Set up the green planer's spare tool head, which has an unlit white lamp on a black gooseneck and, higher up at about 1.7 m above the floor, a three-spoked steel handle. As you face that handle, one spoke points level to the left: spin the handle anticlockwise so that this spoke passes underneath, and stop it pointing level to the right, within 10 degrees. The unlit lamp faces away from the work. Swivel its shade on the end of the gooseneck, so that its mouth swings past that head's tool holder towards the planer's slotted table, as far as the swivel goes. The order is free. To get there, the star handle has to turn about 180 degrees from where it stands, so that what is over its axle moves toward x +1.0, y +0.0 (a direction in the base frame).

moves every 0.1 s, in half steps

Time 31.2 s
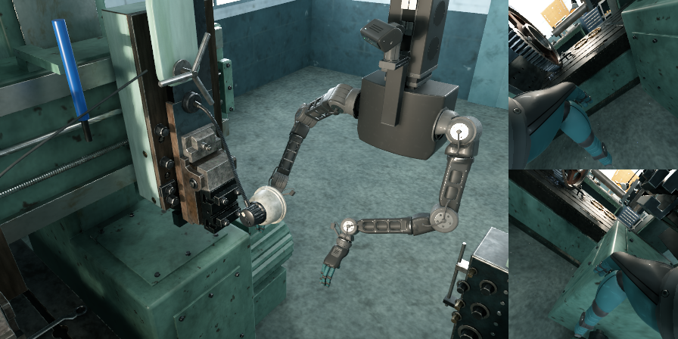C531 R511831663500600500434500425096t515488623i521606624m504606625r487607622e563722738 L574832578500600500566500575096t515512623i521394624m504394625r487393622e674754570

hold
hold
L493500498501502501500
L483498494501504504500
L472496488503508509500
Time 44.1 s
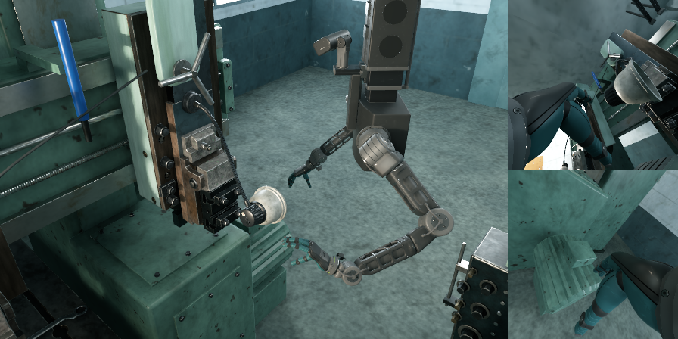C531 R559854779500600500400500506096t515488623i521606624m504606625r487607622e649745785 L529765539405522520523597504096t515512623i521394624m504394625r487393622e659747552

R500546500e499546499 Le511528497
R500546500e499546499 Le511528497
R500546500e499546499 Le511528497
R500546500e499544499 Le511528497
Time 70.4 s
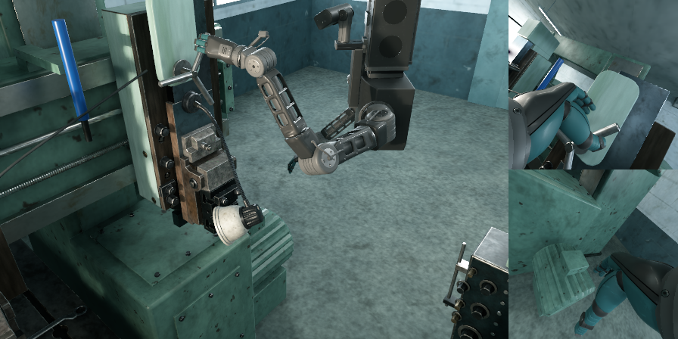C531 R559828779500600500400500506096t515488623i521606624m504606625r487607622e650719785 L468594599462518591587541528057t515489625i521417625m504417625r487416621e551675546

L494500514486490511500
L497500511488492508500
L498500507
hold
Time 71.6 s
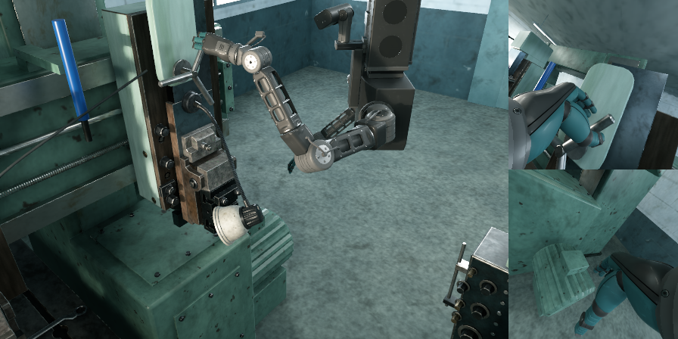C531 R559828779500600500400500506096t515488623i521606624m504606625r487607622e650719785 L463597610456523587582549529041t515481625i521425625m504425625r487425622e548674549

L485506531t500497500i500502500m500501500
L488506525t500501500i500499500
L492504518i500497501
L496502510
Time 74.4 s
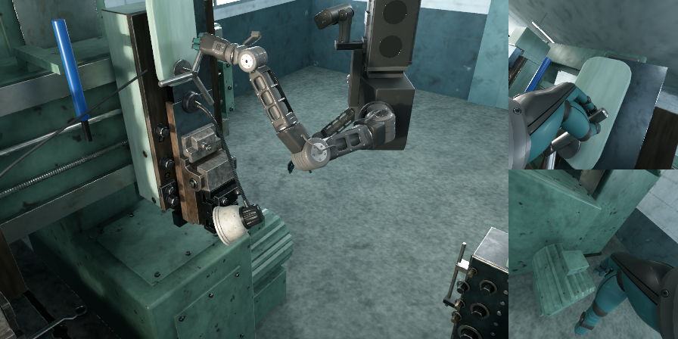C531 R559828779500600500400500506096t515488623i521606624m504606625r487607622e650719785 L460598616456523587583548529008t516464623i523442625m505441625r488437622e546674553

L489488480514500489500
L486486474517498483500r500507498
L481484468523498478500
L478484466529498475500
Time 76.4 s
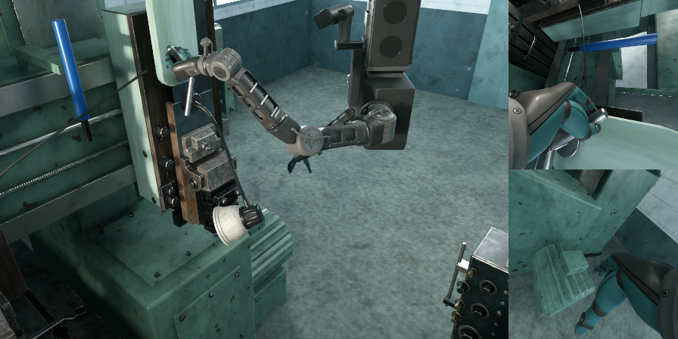C531 R559828779500600500400500506096t515488623i521606624m504606625r487607622e650719785 L437600591453471584576439522006t516464623i523444624m505443624r488439621e541666561

L487532471526500475500
L489530477522500479500
L493524481517500483500
L496520484513498488500
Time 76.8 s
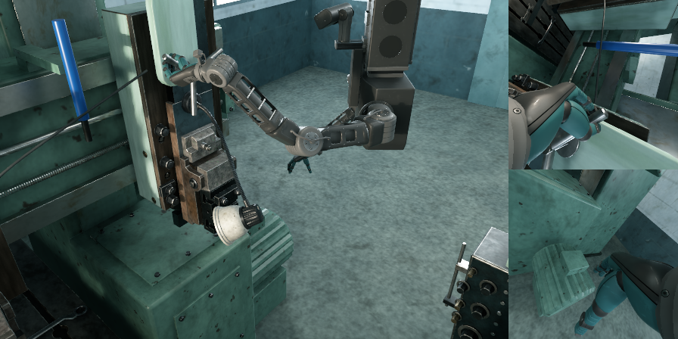C531 R559828779500600500400500506096t515488623i521606624m504606625r487607622e649719785 L435604588449465579567427511006t516464623i523444624m505443624r488439621e541667562

L499514487
L500510489502500496500
hold
hold
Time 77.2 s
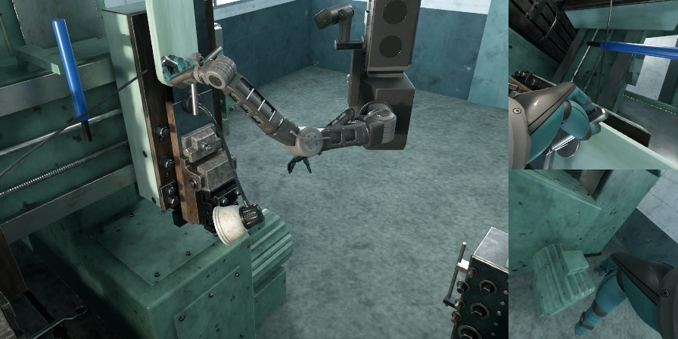C531 R559828779500600500400500506096t515488623i521606624m504606625r487607622e649719785 L434605588448465578565425509006t516464623i523444624m505443624r488439621e541667562

L500512489504500496500
L500516486509500492500
L498524483514500486500
L496528482519500482500t506469485m500507497
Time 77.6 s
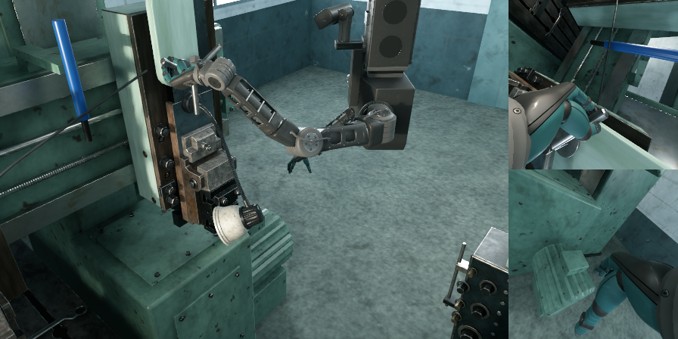C531 R559828779500600500400500506096t515488623i521606624m504606625r487607622e649719785 L433606587446463576562421505006t516464623i523444624m505443624r488439621e541667562

L495536483523500478500
L495540483526500475500
L496544484528500474500
L498544486529500472500e499522499
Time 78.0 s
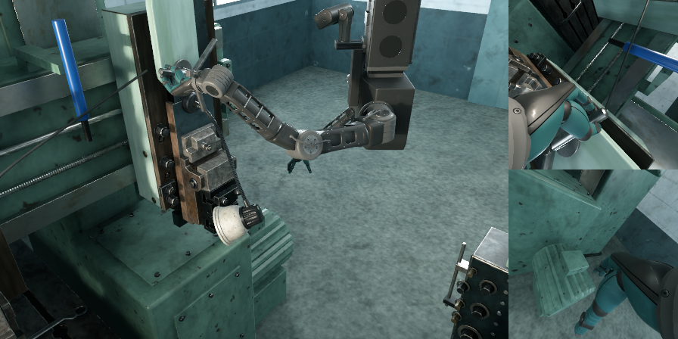C531 R559828779500600500400500506096t515488623i521606624m504606625r487607622e649719785 L432612585440459569549413490006t517464623i523444624m505443624r488439621e541670561

L500546489529500472500e499528499
L502546490529500472500
L504544493529500472500
L507544496529500472500
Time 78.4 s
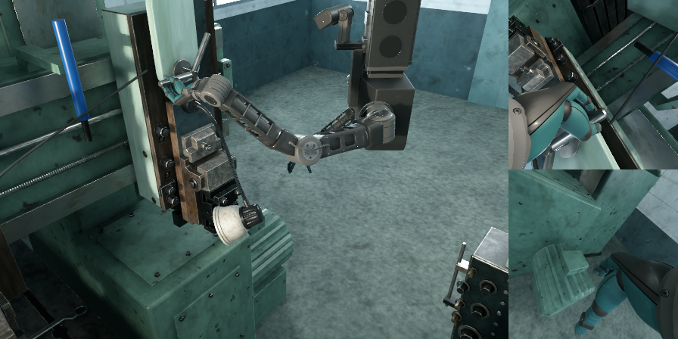C531 R559828779500600500400500506096t515488623i521606624m504606625r487607622e650719785 L431620584432457560532410472006t517464623i523444624m505443625r488439621e541675561

L509544497528500474500
L510542499528502474500
L513542502529502472500
L515542505529500472500
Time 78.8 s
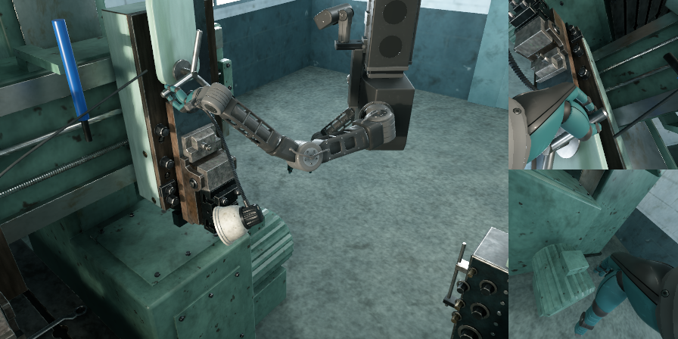C531 R559828779500600500400500506096t515488623i521606624m504606625r487607622e650719785 L431628584424459551515413454006t517464623i523444624m505443625r488439621e542680561

L517540506530500474500
L518536508529502475500i497518491
L521536510528502474500
L521534513528502474500
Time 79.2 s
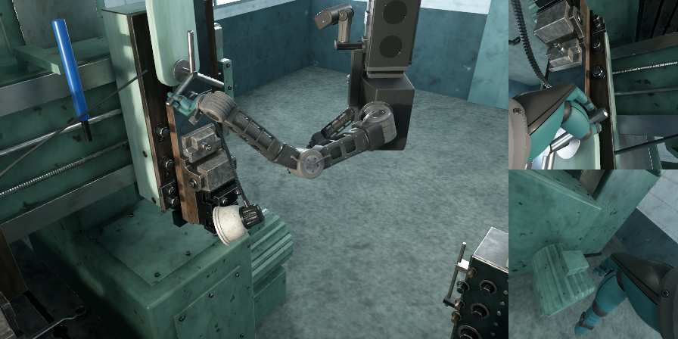C531 R559828779500600500400500506096t515488623i521606624m504606625r487607622e650719785 L433635586417464544500422437006t517464623i522444624m505443625r488439621e543687560

L522530515530502474500
L524530516530502474500
L528528518529500475500e510540502
L528524518529500475500
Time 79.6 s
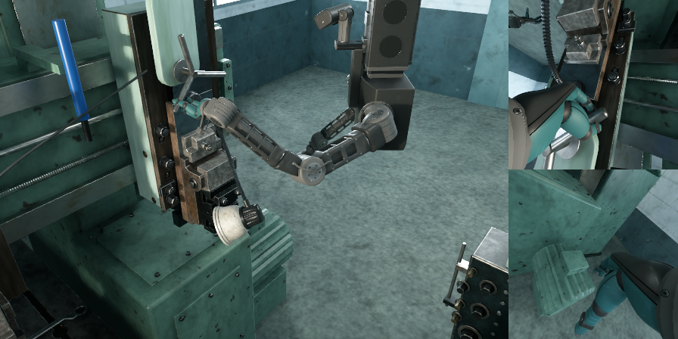C531 R559828779500600500400500506096t515488623i521606624m504606625r487607622e650719785 L436641590411472537488438423005t517464623i522444624m505443625r488439621e545694560

L526520516526502478500
L522514512522502482500t504470485
L520510509517500486500
L517508506512500489500
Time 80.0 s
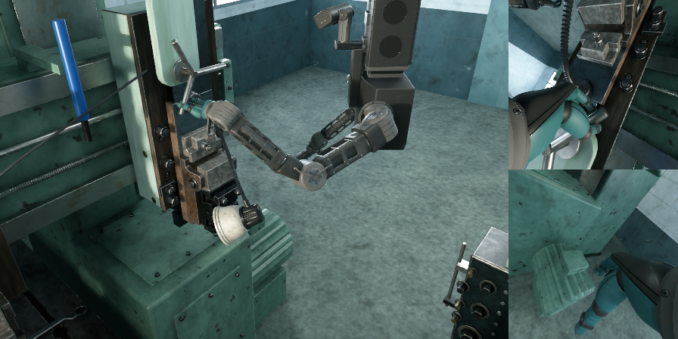C531 R559828779500600500400500506096t515488623i521606624m504606625r487607622e650719785 L439645593408478533480453414005t517464623i522444624m505443625r488439621e546699561

hold
L510502499
L509500497503502500500
hold
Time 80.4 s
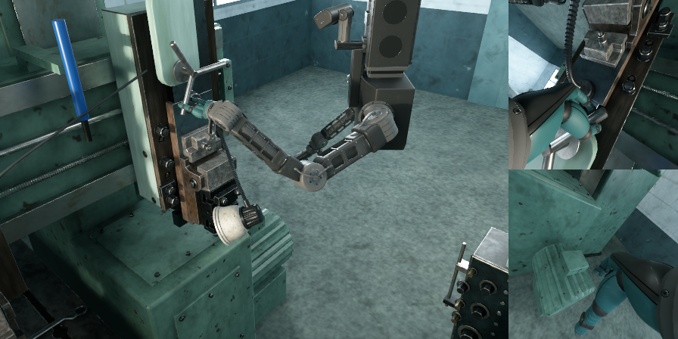C531 R559828779500600500400500506096t515488623i521606624m504606625r487607622e650719785 L440645594408480533479455413005t517463623i522444624m505443625r488439621e546699561

L509500497
Lt503477490i498514494m500506497r501506498
Lt501492497i499505498m500502499r500502499
Lt500501500i500499500m500499500r500499500
Lt500503500i501497500m500497500r500497500
Lt500504500i501496500m500495500r500495500
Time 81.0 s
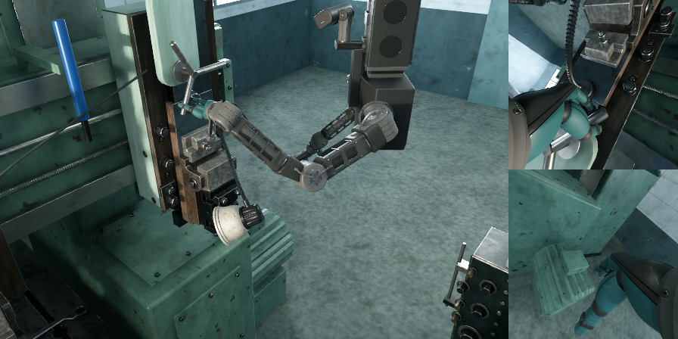C531 R559828779500600500400500506096t515488623i521606624m504606625r487607622e650719785 L440645594408480533479456413011t517467623i522441625m504441625r488437621e546700560

Lt499517500i500482500m500487499r500483500
Lt499520500i500479500m500486499r500484500
Lt499515501i498484500m500485500r500490500
Lt499505501i499495501m500492501
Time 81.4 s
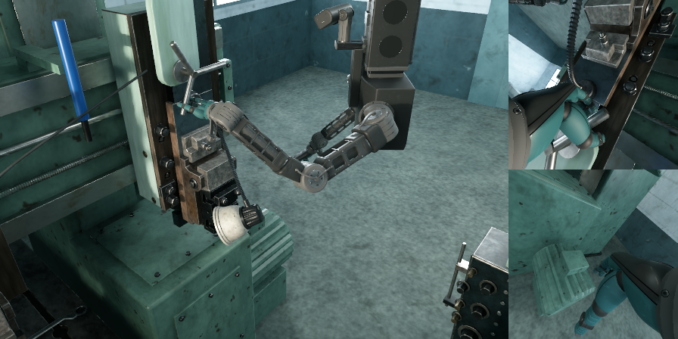C531 R559828779500600500400500506096t515488623i521606624m504606625r487607622e650719785 L441645593408480533479456413046t515485624i522421625m504426624r488421621e547700560

Lt500499501i499501501m500497501r500501500
Lt500498500
hold
hold
L509502497t500512500i500489500m500489500r500489500
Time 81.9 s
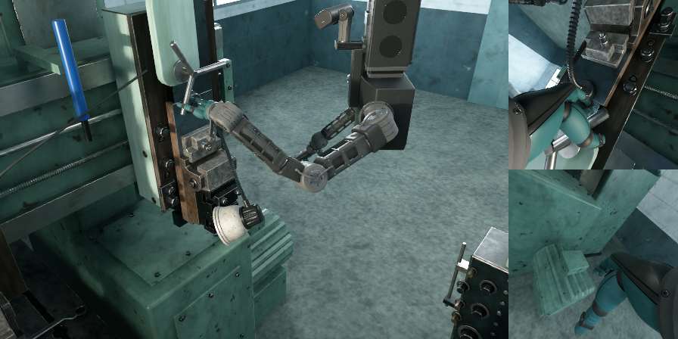C531 R559828779500600500400500506096t515488623i521606624m504606625r487607622e650719785 L441645593408480533479456413046t515484624i521422626m504422625r488422622e546700560

L519504493t500524500i500477499m500478500r500480500
L527506488t500524499i500476499m500475500r500476500
L534506484t500518498m500481500
L544506480i500493498r500492500
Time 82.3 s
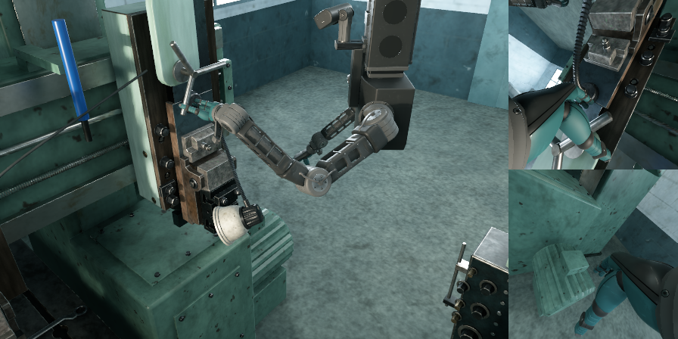C531 R559828779500600500400500506096t515488623i521606624m504606625r487607622e650719785 L446646591408480533479456413096t515508624i521397625m504397626r488398622e550703557

L552508476r500495500
L554504470
L555502467e532520475
L553500466e532520478
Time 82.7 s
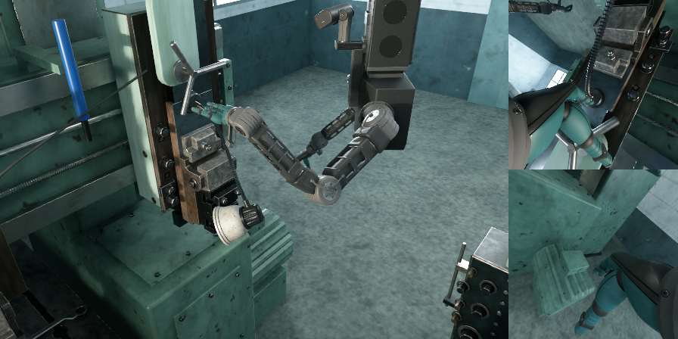C531 R559828779500600500400500506096t515488623i521606624m504606625r487607622e650719785 L457647585408480533479456413096t515512623i521399626m504394626r488393622e557708551

L553498466e533516477
L553494460e533510474
L552492459e532508475
L545494463e526506481
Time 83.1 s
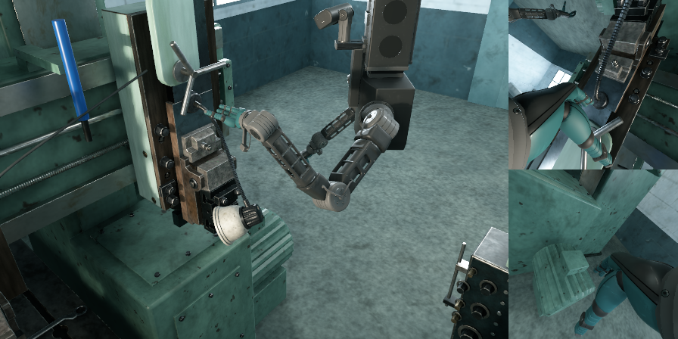C531 R559828779500600500400500506096t515488623i521606624m504606625r487607622e650719785 L469647577408480533479456413096t515512623i521399626m504394626r488393622e564711546

L536494468
L529494475
L519494482
L509498492
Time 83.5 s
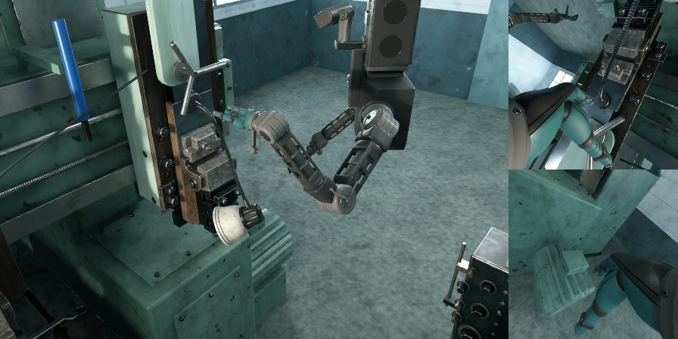C531 R559828779500600500400500506096t515488623i521606624m504606625r487607622e649719785 L475645571408480533479456413096t515512623i521399626m504394626r488393622e568711543

L503500497
hold
hold
hold
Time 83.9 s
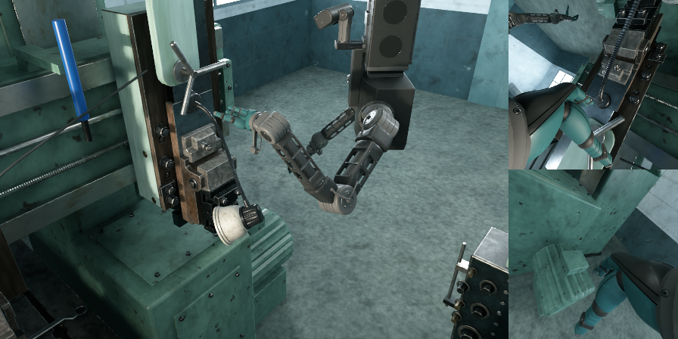C531 R559828779500600500400500506096t515488623i521606624m504606625r487607622e650719785 L476645571408480533479456413096t515512623i521399626m504394626r488393622e568711543

hold
hold
hold
hold
